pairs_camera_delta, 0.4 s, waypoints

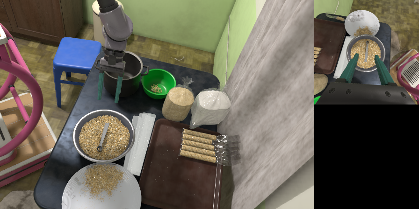R -175 -24 1006, -18 94 30, -98 -18 -4, 50. Camera 1740, 13 -60 -79

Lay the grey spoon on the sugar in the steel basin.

done
